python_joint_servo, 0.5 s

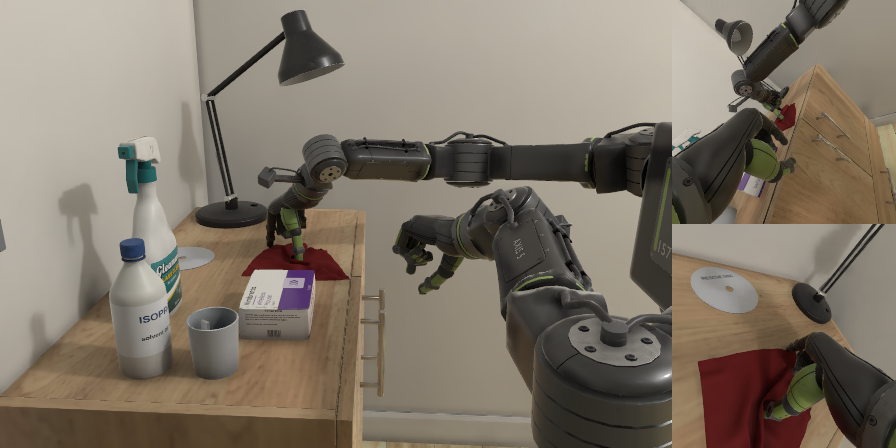R joints 80 36 -73 68 42 -88 80, 652 -333 13, 4 2 -100, 63 -78 1, 64, tips 16 -6 124, 15 103 124, 6 44 74, -10 40 66, -22 39 60. L joints 82 28 -85 124 36 -52 48, 416 -91 71, 34 -29 -89, -42 80 -42, 12, tips 15 -28 124, 15 -66 125, 6 -43 74, -10 -41 66, -21 -39 60. Torso joints 207. Camera 484 678 405, 6 -95 -32, -100 -7 0
right.servo_j([1.396, 0.636, -1.273, 1.191, 0.728, -1.537, 1.394])
right.gripper.move(0.064)
right.move_thumb(0.016, -0.006, 0.124)
right.move_index(0.015, 0.103, 0.124)
right.move_middle(0.006, 0.044, 0.074)
right.move_ring(-0.010, 0.040, 0.066)
right.move_little(-0.022, 0.039, 0.060)
left.servo_j([1.439, 0.488, -1.478, 2.172, 0.635, -0.914, 0.840])
left.gripper.move(0.012)
left.move_thumb(0.015, -0.028, 0.124)
left.move_index(0.015, -0.066, 0.125)
left.move_middle(0.006, -0.043, 0.074)
left.move_ring(-0.010, -0.041, 0.066)
left.move_little(-0.021, -0.039, 0.060)
torso.move(0.207)

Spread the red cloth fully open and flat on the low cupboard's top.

right.servo_j([1.421, 0.680, -1.246, 1.253, 0.759, -1.536, 1.308])
right.gripper.move(0.065)
right.move_thumb(0.016, -0.007, 0.124)
right.move_index(0.015, 0.102, 0.124)
right.move_middle(0.006, 0.043, 0.074)
right.move_little(-0.021, 0.039, 0.060)
left.servo_j([1.440, 0.487, -1.478, 2.173, 0.636, -0.915, 0.840])
left.move_ring(-0.010, -0.041, 0.065)
